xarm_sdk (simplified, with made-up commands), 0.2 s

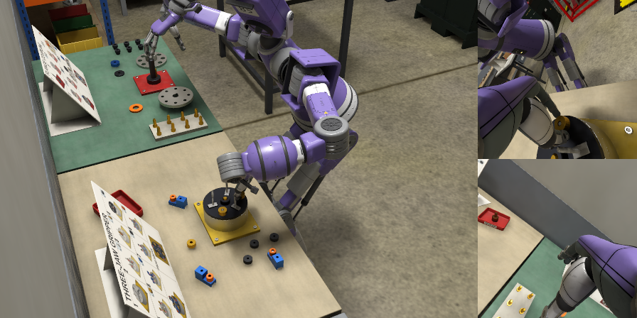R 422 -156 331, 0 0 -100, 100 0 0, 96, tips 15 -12 123, 21 106 124, 4 106 125, -13 107 122. L 394 360 93, 14 -20 -97, 81 58 0, 15, tips 15 -27 125, 15 -67 126, 7 -45 63, -10 -43 56. Base. Camera 888 1447 1211, -32 -70 -64, -90 43 -2
right.set_servo_cartesian([422.2, -155.9, 330.9, -179.9, 0.0, 90.0])
right.set_gripper_position(850)
right.move_thumb(14.9, -11.9, 123.1)
right.move_index(21.1, 105.6, 124.2)
right.move_middle(3.9, 106.2, 125.3)
right.move_ring(-12.6, 106.7, 121.6)
left.set_servo_cartesian([394.1, 360.4, 93.3, -179.8, 14.2, 125.7])
left.set_gripper_position(130)
left.move_thumb(15.3, -26.5, 124.5)
left.move_index(15.1, -67.3, 125.7)
left.move_middle(6.9, -45.2, 63.2)
left.move_ring(-10.0, -42.7, 56.4)
base.move(0.0, 0.0, 0.0)

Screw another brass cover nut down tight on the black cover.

right.set_servo_cartesian([421.9, -155.8, 331.1, -179.9, 0.1, 90.0])
left.set_servo_cartesian([392.7, 360.4, 95.3, -180.3, 14.4, 151.1])
left.set_gripper_position(173)
left.move_thumb(15.3, -21.5, 124.5)
left.move_index(15.1, -71.3, 125.7)
left.move_middle(6.9, -44.2, 66.2)
left.move_ring(-10.0, -41.7, 59.4)
